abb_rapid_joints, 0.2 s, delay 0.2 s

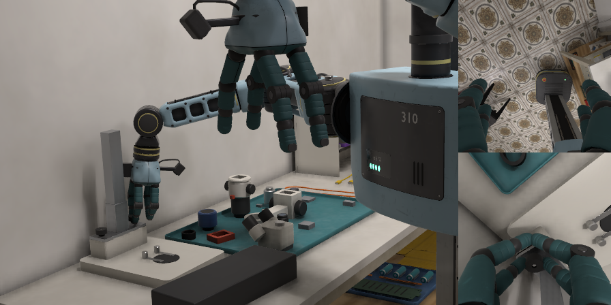R joints 81 107 -93 84 95 -70 -103, 313 -660 83, 14 -4 -99, 18 98 -1, 0, tips 18 -9 127, 19 2 126, -19 17 131, -19 -18 131. L joints 132 34 -102 66 -63 115 -56, 495 236 430, 0 0 -100, 0 -100 0, 112, tips 19 66 131, 19 -66 131, -19 -66 131, -19 66 131. Torso joints 626. Base. Camera 887 901 567, -45 -87 -20, -88 47 -5
T_ROB_R: MoveAbsJ [80.6,107.0,-92.7,84.1,95.2,-70.4,-103.1], vmax, fine, tool0;
T_ROB_R: g_MoveTo 0.0;
T_ROB_R: Set_thumb [18.5,-8.7,127.5];
T_ROB_R: Set_index [18.6,2.5,125.8];
T_ROB_R: Set_middle [-18.6,16.6,130.6];
T_ROB_R: Set_ring [-18.6,-17.6,130.9];
T_ROB_L: MoveAbsJ [132.1,34.3,-102.3,65.7,-62.5,114.9,-56.3], vmax, fine, tool0;
T_ROB_L: g_MoveTo 111.7;
T_ROB_L: Set_thumb [18.6,66.1,131.0];
T_ROB_L: Set_index [18.6,-66.1,131.0];
T_ROB_L: Set_middle [-18.6,-66.1,131.0];
T_ROB_L: Set_ring [-18.6,66.1,131.0];
Set_torso [625.6];
Set_base [0.0,0.0,0.0];

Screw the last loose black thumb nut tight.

T_ROB_R: MoveAbsJ [79.7,107.5,-91.9,86.3,93.6,-70.1,-90.0], vmax, fine, tool0;
T_ROB_R: Set_thumb [18.5,-4.8,125.6];
T_ROB_R: Set_index [18.6,-3.3,123.0];
T_ROB_R: Set_middle [-18.6,-4.4,121.6];
T_ROB_R: Set_ring [-18.6,4.3,122.0];
T_ROB_L: MoveAbsJ [132.1,34.4,-102.3,65.9,-62.5,114.8,-56.2], vmax, fine, tool0;
Set_base [0.1,0.0,0.0];
